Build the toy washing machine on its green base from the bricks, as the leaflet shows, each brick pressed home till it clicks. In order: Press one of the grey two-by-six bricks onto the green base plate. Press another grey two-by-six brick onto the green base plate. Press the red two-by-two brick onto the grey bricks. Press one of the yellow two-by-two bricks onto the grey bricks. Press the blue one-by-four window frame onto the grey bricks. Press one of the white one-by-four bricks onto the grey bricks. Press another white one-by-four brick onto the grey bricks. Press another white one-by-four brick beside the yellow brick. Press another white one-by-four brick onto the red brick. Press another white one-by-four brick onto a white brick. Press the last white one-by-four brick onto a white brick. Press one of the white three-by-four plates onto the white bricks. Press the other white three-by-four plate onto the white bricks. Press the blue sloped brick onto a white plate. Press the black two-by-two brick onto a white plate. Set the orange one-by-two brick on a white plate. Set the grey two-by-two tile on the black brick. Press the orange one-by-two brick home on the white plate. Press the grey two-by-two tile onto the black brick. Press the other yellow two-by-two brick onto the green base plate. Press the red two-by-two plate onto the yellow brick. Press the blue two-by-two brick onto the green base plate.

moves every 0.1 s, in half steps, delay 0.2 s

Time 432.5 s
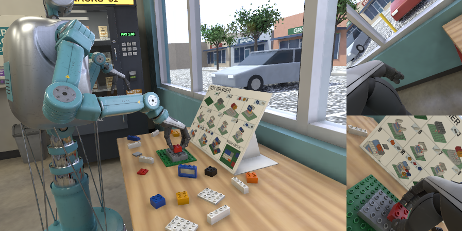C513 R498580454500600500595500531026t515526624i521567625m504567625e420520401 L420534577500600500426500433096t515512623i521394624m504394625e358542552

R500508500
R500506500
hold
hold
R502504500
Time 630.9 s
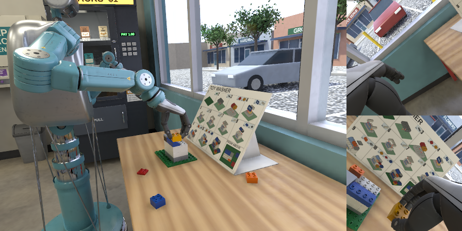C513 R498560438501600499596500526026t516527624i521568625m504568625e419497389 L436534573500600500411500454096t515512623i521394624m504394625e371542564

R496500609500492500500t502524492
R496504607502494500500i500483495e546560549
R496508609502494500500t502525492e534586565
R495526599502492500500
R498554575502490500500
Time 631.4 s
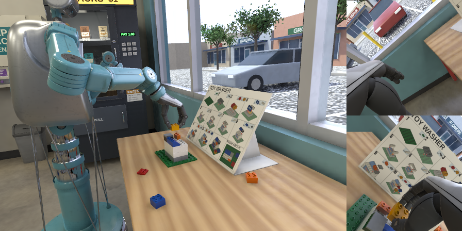C513 R497560467500600499595500532026t515527624i521568625m504568625e433508401 L436534573500600500411500454096t515512623i521394624m504394625e371542564

R499580542502492500500
R500590516500494500500
R500584502t502524492i499484495
R500570500
R498546498
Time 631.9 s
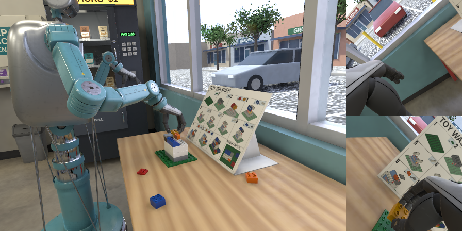C513 R497578481500600499592501538026t515527624i522567625m504568625e432522412 L436534573500600500411500454096t515512623i521394624m504394625e371542564

R500520498
hold
hold
hold
R501502494506498499500
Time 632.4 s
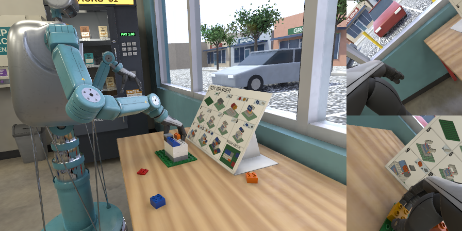C513 R497586480500600499592500539026t515527624i521567625m504568625e431524414 L436534573500600500411500454096t515512623i521394624m504394625e371542564

R503504490510494501500
R501504492
R502504498
R500506500
R500504500
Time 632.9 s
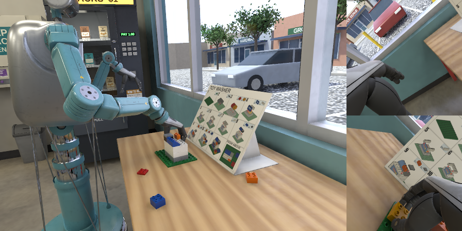C513 R497586479500600504591499541026t515527624i521567625m504568625e430523411 L436534573500600500411500454096t515512623i521394624m504394625e371542564

hold
R500502500
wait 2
R500506500
R500512500
R500516500
R500518498
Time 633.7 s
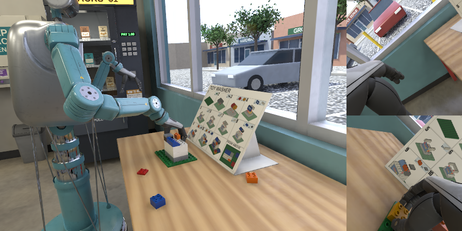C513 R497587479500600504591498541026t515527624i521567625m504567625e430523412 L436534573500600500411500454096t515512623i521394624m504394625e371542564

R500520498
R500520498
R500520498t503526492m500492498
R498520498t503528491i499484495m500491497
R498520498
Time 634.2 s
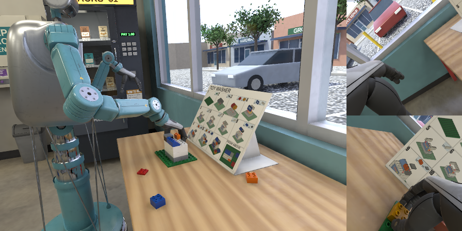C513 R497588479500600504591498541025t515526624i521566625m504567624e430524412 L436534573500600500411500454096t515512623i521394624m504394625e371542564

hold
Rt502522493i500488496m500493498
R498516498t501507498i500496499m500498499
R498514498t500499500i500501500m500501500
R498510498t500499500i500501500m500501500
R498506498t500498500i500502500m500502500
R500502498t500497500i500502500m500502500
R500500498t500493500i500506500m500506500
R500498498t500493501i500507501m500506501
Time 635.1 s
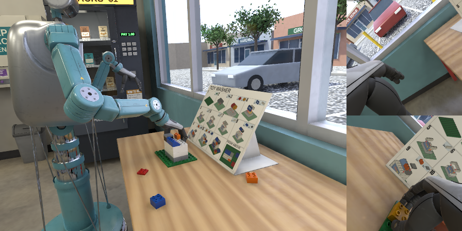C513 R497588479500600504591499541030t515524624i521569625m504569624e430524412 L436534573500600500411500454096t515512623i521394624m504394625e371542564

R500494500t501493501i500505501
R500470500t500498501
R500440500
R500418500
R500410500t500501500
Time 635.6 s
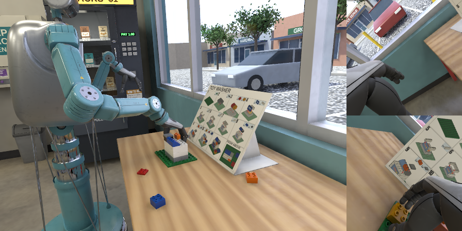C513 R497584479500600504591499541043t515517625i521576626m504575625e431521410 L436534573500600500411500454096t515512623i521394624m504394625e371542564

R500416500
R500432500e520464484
R500462500
hold
R500500500
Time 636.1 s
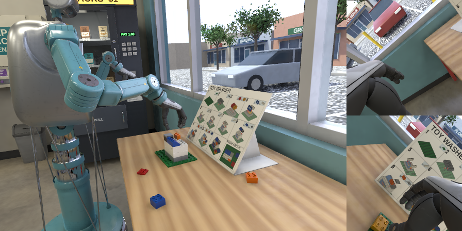C513 R497563479500600504591498541042t515518625i521576626m504575625e436512405 L436534573500600500411500454096t515512623i521394624m504394625e371542564

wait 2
Rt500497501i499504501m500496498
Rt500488501i498514501m501483487
Rt500478500i496523500m502470468
Rt500474498i495524498m502474458
Rt500480497i496517496m502486463
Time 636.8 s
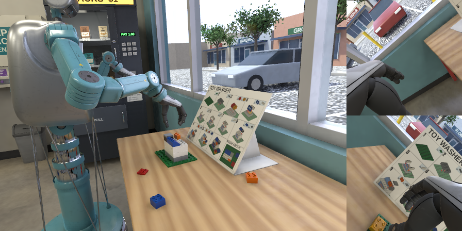C513 R497563479500600504591499541047t515512626i520584627m504564618e436512405 L436534573500600500411500454096t515512623i521394624m504394625e371542564

Rm501496482
Rm500498493
Rm500500496
hold
Rm500501498
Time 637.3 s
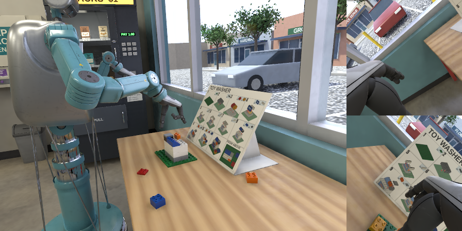C513 R497563479500600504591499541069t515488623i515602625m506543577e436512405 L436534573500600500411500454096t515512623i521394624m504394625e371542564

hold
hold
R485498478500510500500t500511501i500495500
R468498451500520500500t501516501i500489500
R454496431498526500500t500516498
R447496422498528500500t500513492
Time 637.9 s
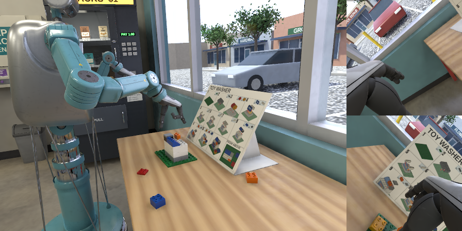C513 R495563476500600504593499536063t515493624i515598626m506544574e432510401 L437534573500600500411500454096t515512623i521394624m504394625e371542564

R444498418498530500500t500513484i500494491
R444498418498532500500t500510485i500489483
R444498416498532500500t500504491i501489483
R446504416498532500500t500504496i501492489
R449522419498534502500t500506498i500498502m500500499
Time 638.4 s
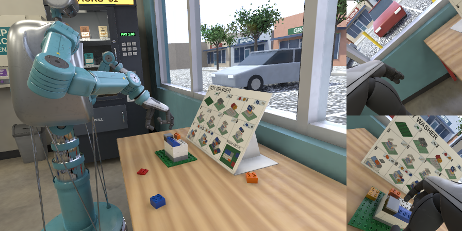C513 R481562455501600503599499510032t516515609i515581614m506544574e413500389 L436534573500600500411500454096t515512623i521394624m504394625e371542564

R453542427496534502500t500501499i500499500m500499500
R461564438496532500500t500501499i500499499m500499500
R468580451498532500500m500500501
R476582465498530500500
R483576474498526502500e471544531
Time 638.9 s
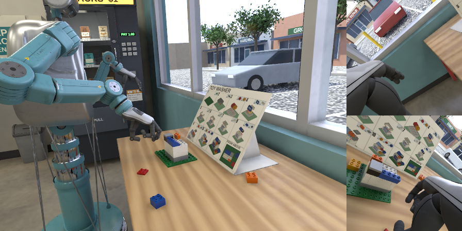C513 R468572435501600501598499480026t516518606i516576608m506543574e390507393 L436534573500600500411500454096t515512623i521394624m504394625e371542564

R490564485e489532523
R495550494500506500500e496524519
R498528500
hold
hold
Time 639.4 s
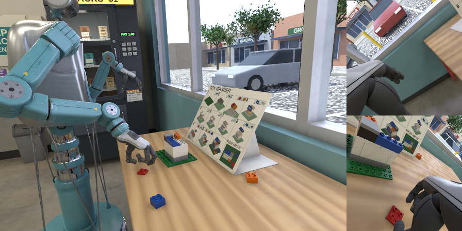C513 R465589431500600501594500465026t516518606i516575608m506543575e386515399 L436534573500600500411500454096t515512623i521394624m504394625e371542564

hold
R502502498498500500500
R504508498
R504518498
R500524500
R500526500
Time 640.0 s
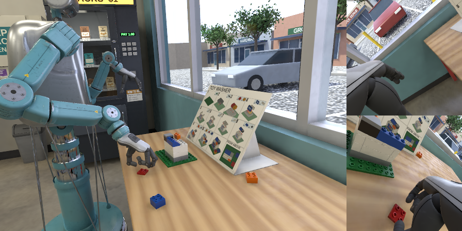C513 R466591430500600500594500465026t516518606i516575608m506543575e386516400 L436534573500600500411500454096t515512623i521394624m504394625e371542564

R500522500
R500514500
hold
Rt501500500
hold
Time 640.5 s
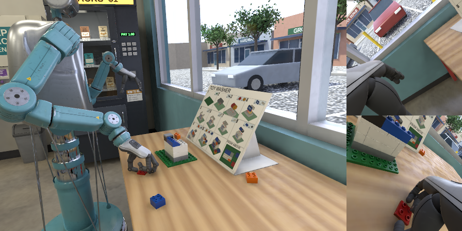C513 R466596430500600500594499465026t516518606i516575607m506543575e386518402 L436534573500600500411500454096t515512623i521394624m504394625e371542564

Rt501502501i500498501
Rt501507501i501492501
Rt501511500i501489500
Rt501510500i501488500
Rt501507500i501495500
Rt499497499i500498499m500500499
Rt500500498i501495497m500500497
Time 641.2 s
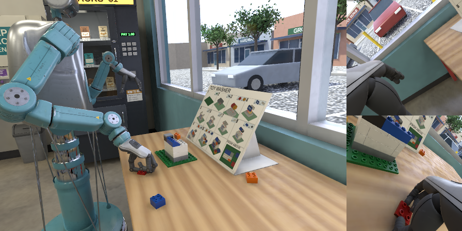C513 R466595431501600500594499465015t517525607i517567608m506543575e386518402 L436534573500600500411500454096t515512623i521394624m504394625e371542564

Rt500503497i501492496
Ri501494497m500500497
R498496500t501508498i501491498m500500497
R500492498m500500497
R502486498m500500497
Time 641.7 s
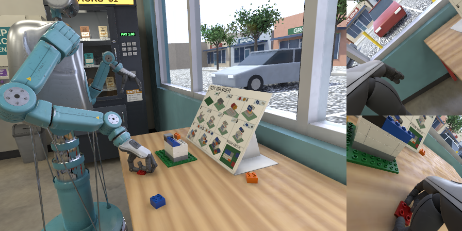C513 R466596431500600500594500465016t517524606i517567607m506544571e386518401 L436534573500600500411500454096t515512623i521394624m504394625e371542564

R500478500i502490496m500500497
R500460502500498500500
R503440506500496500500m500500497e507468473
R510422515502486500500e520454463
R517414528506478499500m500500497e530448460
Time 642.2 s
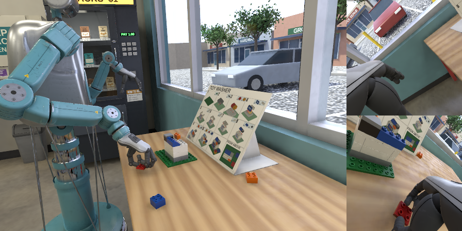C513 R466589431500600500594500466015t518525607i518566608m506544567e386516400 L436534573500600500411500454096t515512623i521394624m504394625e371542564

R525414539506474499500e542452465
R530420549506472499500e553460472
R539438562506472499500m500501498e570476482
R545460573506474499500e586490492
R552480583506474499500
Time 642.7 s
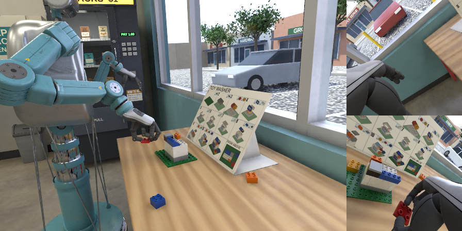C513 R473566443501600505599500489015t518525607i518566608m506544564e399503390 L436534573500600500411500454096t515512623i521394624m504394625e371542564

R554492584508472501500
R554498584508472501500
R554500584508474501500
R554504586508474499500
R554512584508472499500
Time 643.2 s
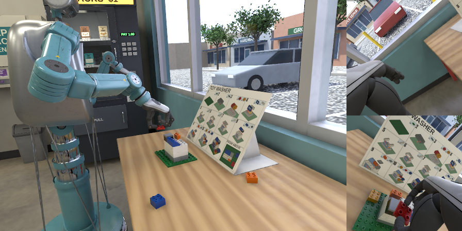C513 R487563465498599511599501514016t518525607i518566608m506545562e424505395 L436534573500600500411500454096t515512623i521394624m504394625e371542564

R544538567506472501500
R530562549506474501500
R515578526506480501500
R505580509506486501500
R500570502
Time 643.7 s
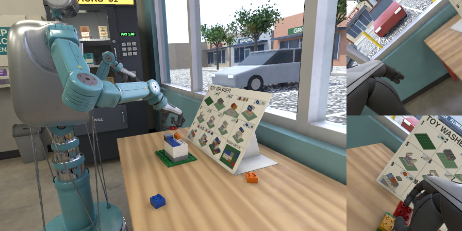C513 R496572480494599514594501535016t518525607i518566608m506545562e434514405 L436534573500600500411500454096t515512623i521394624m504394625e371542564

R498552500
R498530502
hold
R500502500
hold
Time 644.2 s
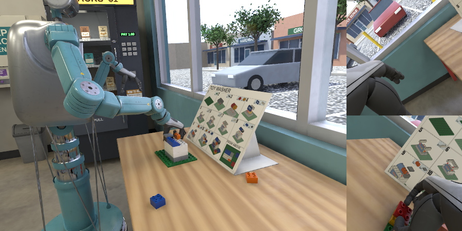C513 R496586481493599516592500539016t518525607i518566608m506545562e432520409 L436534573500600500411500454096t515512623i521394624m504394625e371542564

R500500498498500498500
R502500496491498495500
R503504494487498493500
R504508496489498495500
R502510498
R500508500
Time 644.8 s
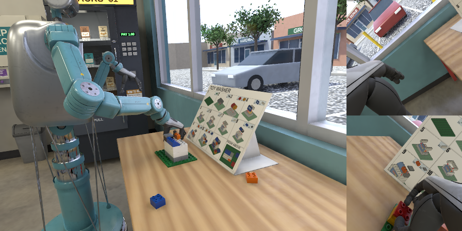C513 R497586480496599510592500540016t518525607i518566608m506545562e432521410 L436534573500600500411500454096t515512623i521394624m504394625e371542564

R500506500
R500504500
hold
hold
R500506500500500502500t500512495i503485492m500500501
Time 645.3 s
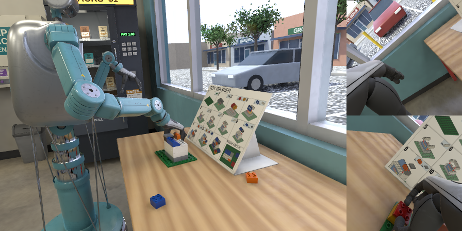C513 R497588480497600508592500540016t518525607i518566608m506545562e432521411 L436534573500600500411500454096t515512623i521394624m504394625e371542564

R500510500498500502500t500518492i503481489
R500514500498500504500i503480489
R500516500t501520491i504479488
R500518498498500504500
R498518500m500500499
R500518496
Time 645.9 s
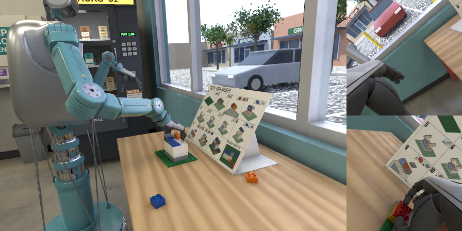C513 R497589480495600508592501540016t517525607i520566608m506545563e433521412 L436534573500600500411500454096t515512623i521394624m504394625e371542564

R500516498i504480490
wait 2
R500512498t501510497i502489496
R500508498t500500499i500499500
R500504498t500499500i500501500
R500502498t500498500i500501500
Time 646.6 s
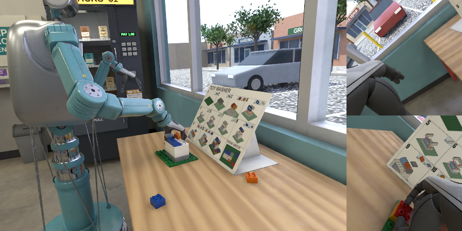C513 R497589480493600507592503540015t517525607i518565607m506545562e433521412 L436534573500600500411500454096t515512623i521394624m504394625e371542564

R500500498t500497500i500501500
Rt499497500i499502500
Rt498493501i498509500m500499504
Rt499495500i499510500m500499506
Rt500498500i499506500
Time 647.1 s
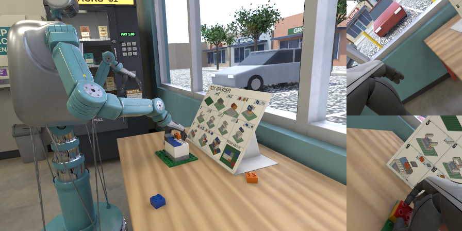C513 R497589480493600507592503540020t517521606i517568607m506545562e433521412 L436534573500600500411500454096t515512623i521394624m504394625e371542564

Rm500500506
R500496500m500500506
R498478500
R498460500m500500503
R500470500
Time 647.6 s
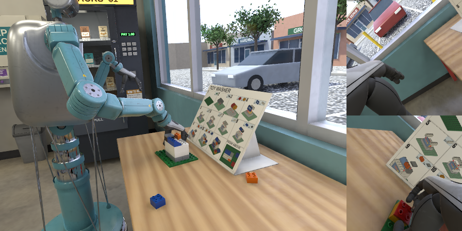C513 R497589480494600507592503540026t516518607i516576607m506543571e433521412 L436534573500600500411500454096t515512623i521394624m504394625e371542564

R502488500m500500501
hold
hold
Rt500503500i500498501
Rt501508500i501492501
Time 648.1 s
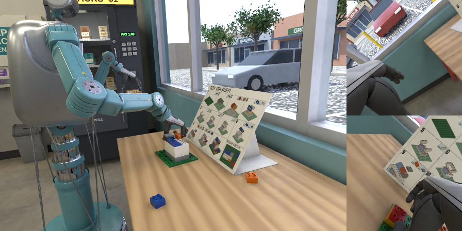C513 R497583479494600507592503540026t516518607i516576607m506543574e434519410 L436534573500600500411500454096t515512623i521394624m504394625e371542564

Rt501512500i501488501
Ri501488500
Ri501494500
Rt501503500i501495500
Rt501500500i500499499
Rt500498498i501493497m500500499
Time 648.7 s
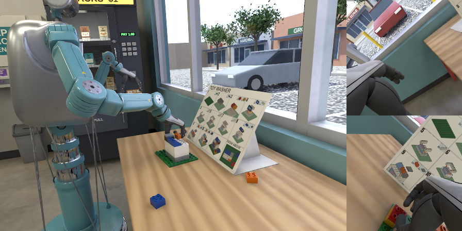C513 R497583479494600507592503540008t517530607i518563608m506543574e434519410 L436534573500600500411500454096t515512623i521394624m504394625e371542564

Rt500498500i500499500m500500501
Rt500502500m500500501
Rt501507498i501496498m500500499
Rt500501500i500501500m500501500
R500502500498498500500t500501499i500499499
